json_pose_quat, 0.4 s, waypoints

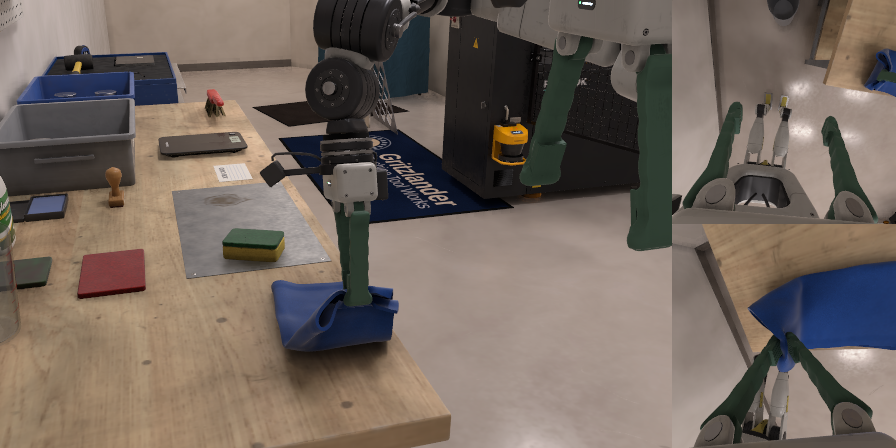R 519 -342 91, 2 28 -96, -5 -96 -28, 4. L 432 -34 316, 0 0 -100, 0 -100 0, 124. Camera 744 380 490, -25 -89 -37, -96 27 -1
{"right": {"position": [0.519, -0.342, 0.091], "rotation": [0.143, -0.989, 0.028, -0.005], "gripper": 0.004}, "left": {"position": [0.432, -0.034, 0.316], "rotation": [0.000, -1.000, 0.000, 0.000], "gripper": 0.124}}

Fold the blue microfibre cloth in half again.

{"right": {"position": [0.520, -0.345, 0.093], "rotation": [0.152, -0.988, 0.029, -0.005], "gripper": 0.000}, "left": {"position": [0.432, -0.033, 0.316]}}
